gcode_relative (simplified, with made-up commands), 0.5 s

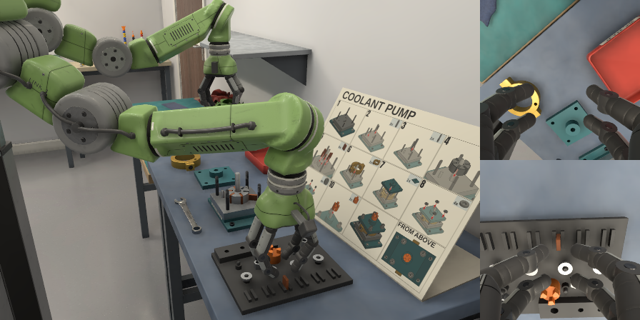R 516 -327 52, -2 7 -100, -98 -21 0, 22, tips 18 -19 146, 18 19 147, -18 19 146, -18 -18 146. L 480 286 170, 0 0 -100, 89 -46 0, 55, tips 19 35 146, 18 -36 146, -18 -35 147, -18 35 146. Base. Camera 369 -899 481, 13 92 -38, 99 -14 -1

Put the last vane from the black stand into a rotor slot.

T1 G91 G1 X0.3 Y-0.7 Z-15.2 A0.0 B0.1 C-1.1 S5.9
T1 M100 (thumb) 0.0 9.9 -0.2
T1 M100 (index) 0.0 -8.6 0.0
T1 M100 (middle) 0.0 -6.9 0.1
T1 M100 (ring) 0.0 6.9 0.1
